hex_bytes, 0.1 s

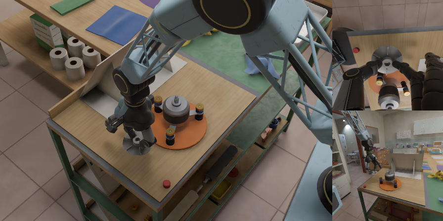R -91 971 704, -3 100 3, -69 -4 72, 26, tips 0 -27 176, 30 105 172, 0 22 178, -30 100 174. Camera 1102, 0 77 64, 100 0 0

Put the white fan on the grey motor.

7A3819733800800800EDF8008008008007EB80E800800800800800800
